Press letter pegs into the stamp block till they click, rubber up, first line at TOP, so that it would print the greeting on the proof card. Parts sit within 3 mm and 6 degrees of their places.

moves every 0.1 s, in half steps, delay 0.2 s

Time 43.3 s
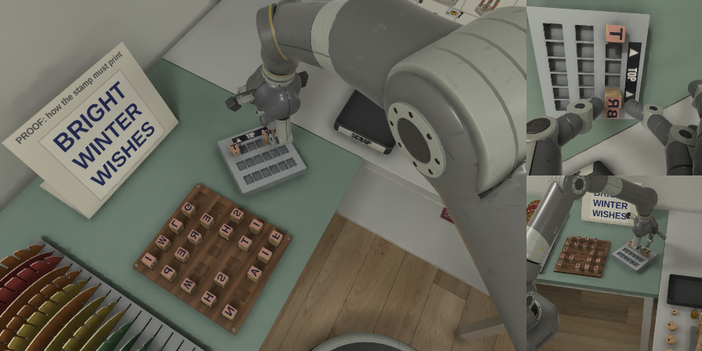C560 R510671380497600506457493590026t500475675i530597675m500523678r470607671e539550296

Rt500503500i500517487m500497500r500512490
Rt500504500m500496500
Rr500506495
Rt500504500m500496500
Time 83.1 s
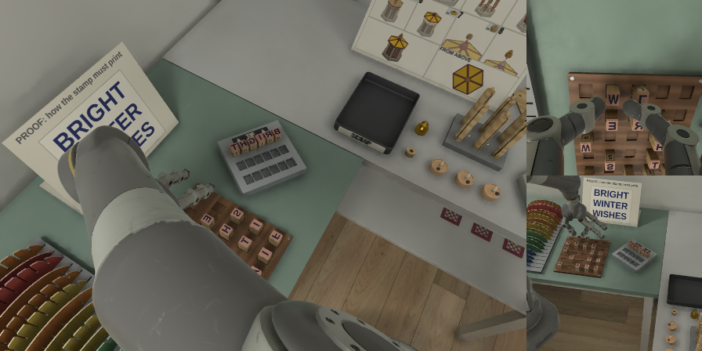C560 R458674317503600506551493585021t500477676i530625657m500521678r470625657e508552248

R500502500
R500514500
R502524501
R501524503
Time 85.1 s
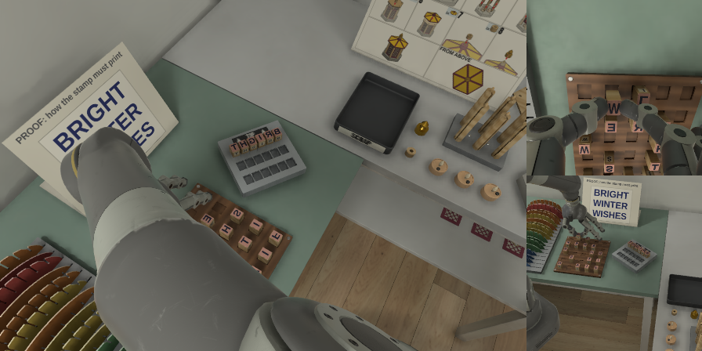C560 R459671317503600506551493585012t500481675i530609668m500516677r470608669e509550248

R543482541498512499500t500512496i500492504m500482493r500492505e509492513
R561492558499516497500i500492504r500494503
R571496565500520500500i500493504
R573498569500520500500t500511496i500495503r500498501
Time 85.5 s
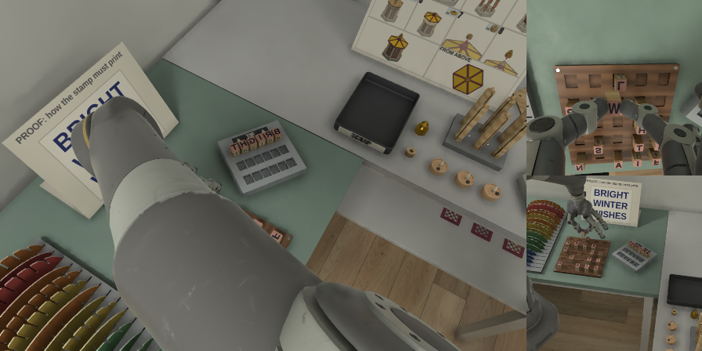C560 R468666325504600506558493581013t500481675i530599673m500516677r470600675e512548250

R573500569500520500500m500484493r500497501
R572500568500520500500t500510497m500485494
R573500569500520500500t500509496
R573500569501520498500t500509497m500486495r500499500
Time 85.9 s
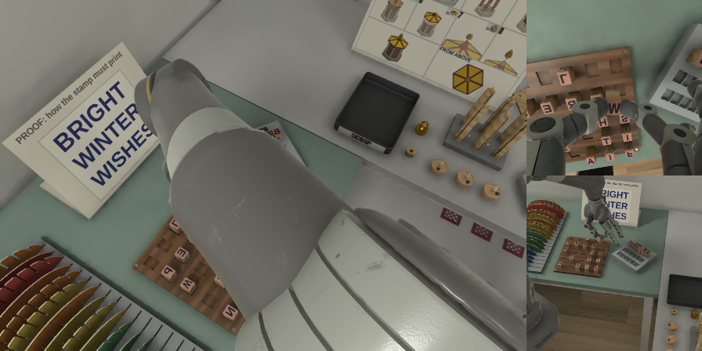C560 R484666340505600505570493571013t500481675i530595676m500516677r470596676e515547259

R573500569501520498500m500487495
R572500568500520500500t500508497
R573500569500520500500
R575500570502520501500m500488495
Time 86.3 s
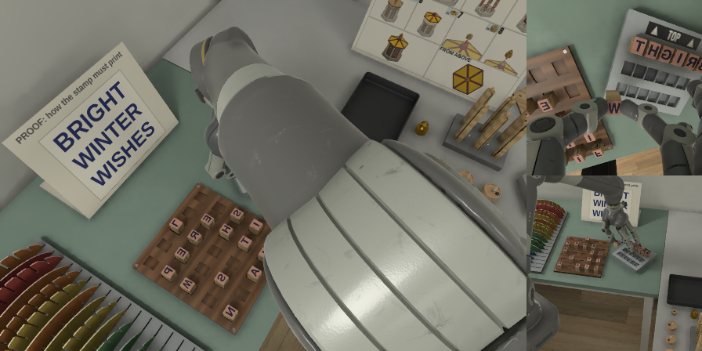C560 R500666356506600504580493559013t500481675i530595676m500517677r470595676e519549270

R572500568502520501500
R566502561500518500500
R549506546500514500500t500507497
R529508527503508499500
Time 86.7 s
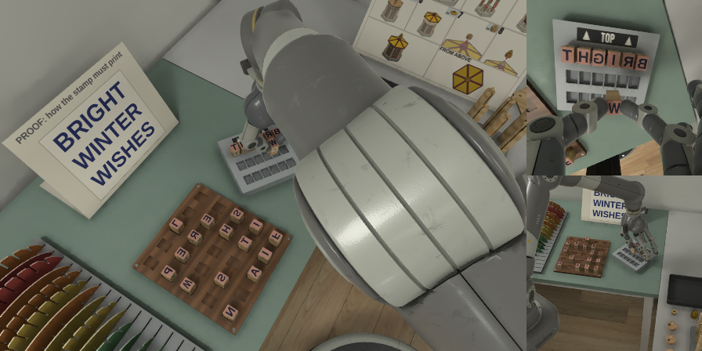C560 R516666370506600503588493547013t500481675i530595676m500517677r470595676e523552281

R513508511503504499500t500508497
R503508504
Rt500509497m500486495
Rt500510496m500485494
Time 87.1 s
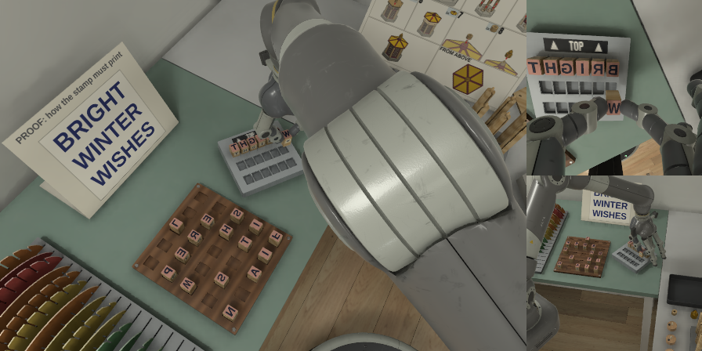C560 R520668374507600503590493543013t500480675i530595676m500516677r470595676e524554284

hold
hold
R501508498
R501516498
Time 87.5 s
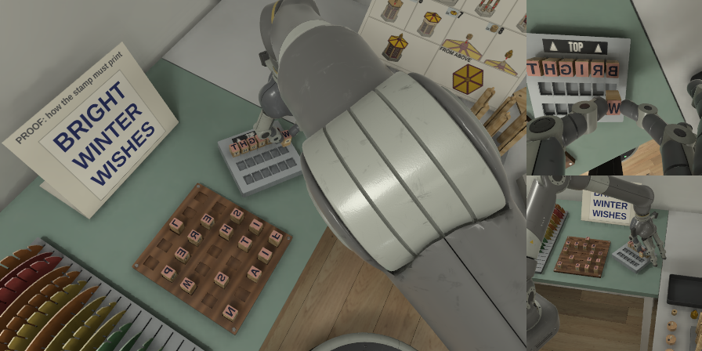C560 R520668374507600503590493543013t500480675i530595676m500516677r470595676e524554284

R501520498
R500522500
R500520500e491514505
R500514500e492512503
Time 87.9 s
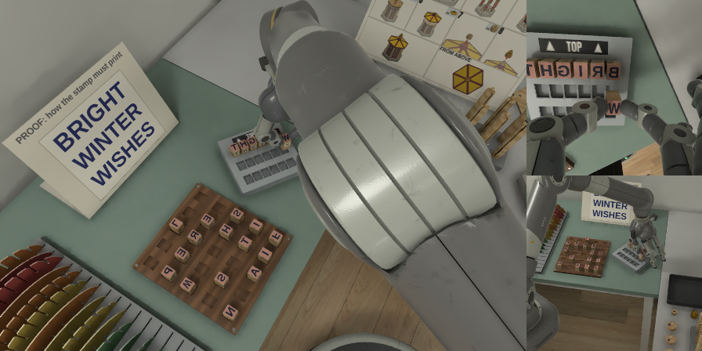C560 R520672374507600503590493543013t500480675i530595676m500516677r470595676e523556285

R500510500
R500508500
R500508500
R500508500
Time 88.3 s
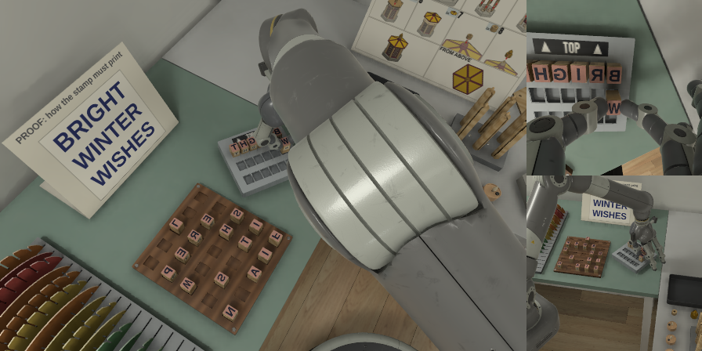C560 R520675374507600503590493543013t500480675i530595676m500516677r470595676e522558286

hold
R500504500
hold
Rm500484494
Rt500508498m500488496
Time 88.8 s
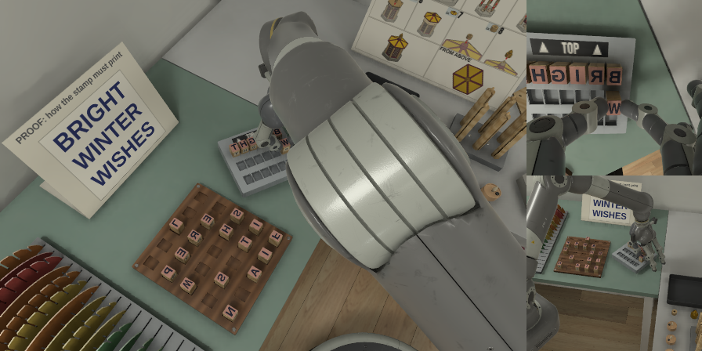C560 R520676374507600503590493543013t500481675i530595676m500517677r470595676e522558286

Rt500503499m500496498
R500500500t500499500m500501500
Rt500498500m500502500
Rt500496500m500503500
Rt500497500
hold
Ri500512494m500502500r500512494
Rt500499500i500517491r500517491
R500494500t500499500i500521487m500502500r500517491
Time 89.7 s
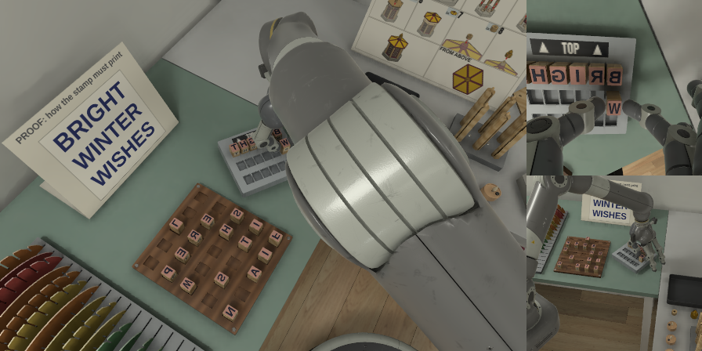C560 R520676374507600503590493543021t500477675i530596676m500521677r470596675e522558286

R500488500i500518487m500502501r500516489
R501476498t500499501i500513490r500514489
R501470498497500501500i500509493r500511491
R500478500i500505496r500507494
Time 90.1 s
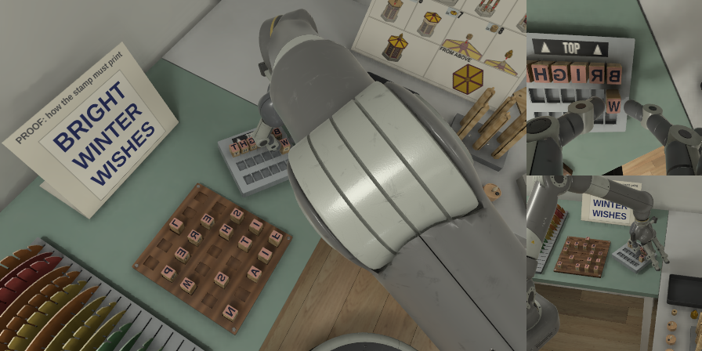C560 R520673374507600504590492543024t500476675i530619661m500523678r470617663e522557285

hold
Rr500502499
Rt500505500i500501499m500495500
Rt500506500
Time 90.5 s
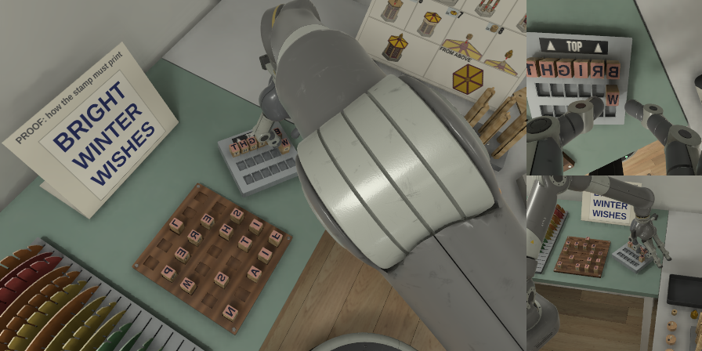C560 R520671374506600502590493543025t500475676i530623658m500523678r470624657e523556285

Rt500506500m500494500
Rt500506500m500494500
Rt500506500m500494500
Rt500506500m500494500
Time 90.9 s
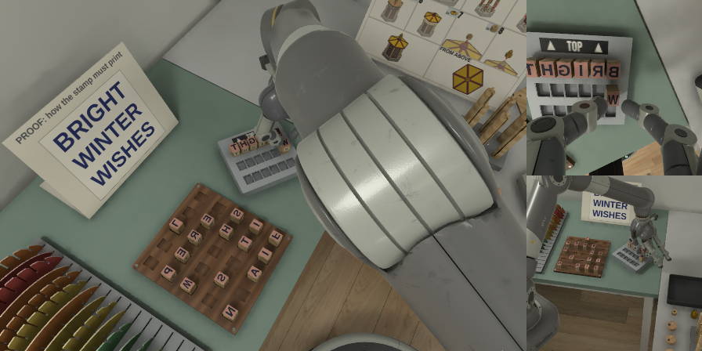C560 R520671374506600502590493543013t500481676i530623658m500517678r470625657e523556285

Rt500506500m500494500
Rt500506500m500494500
Rt500505500m500494500
R500504500t500508497i500500499m500489495r500498501
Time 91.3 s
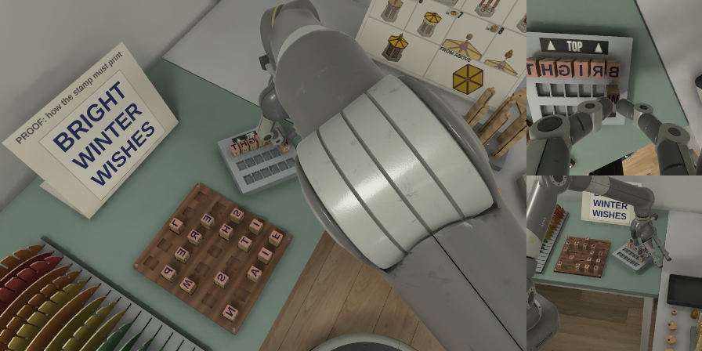C560 R520671374506600502590493543000t500488676i530623658m500510679r470625657e523556285

R500508500t500517492i500497502m500475487r500495504
R500512500t500523488i500494505m500467480r500493506
R500514500t500528484i500494505m500460473r500492506
R500516500i500495504r500492506
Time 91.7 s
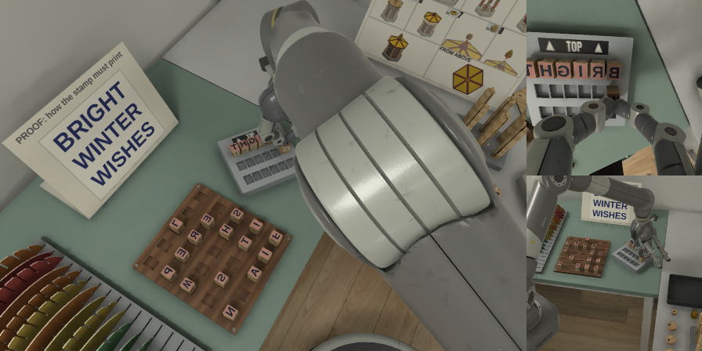C560 R520672374506600502590493543000t500491676i530617664m500508678r470621660e523557285

R500518500i500495503m500460474r500492506
R500516500t500523488m500465479r500492505
Rt500519490i500498501m500470483r500492505
Rt500516492i500497502m500475487r500492505
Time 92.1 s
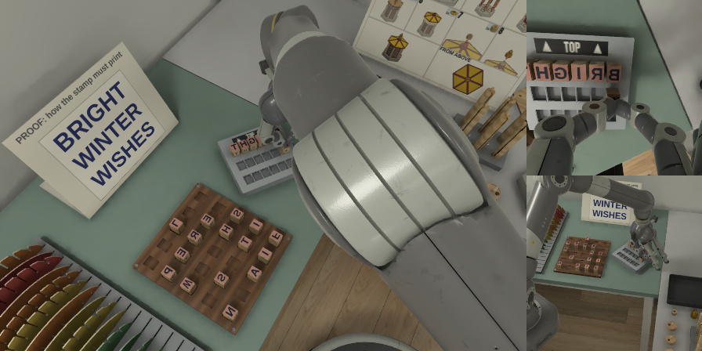C560 R520674374506600502590493543000t500491675i530610669m500508677r470611667e523557286

R500510500t500512495i500497502m500480491
R500508500t500513494i500498501r500498501
R500496500t500507496i500504497m500487494r500505497
R499484497t500495499i500512491m500502498r500515490
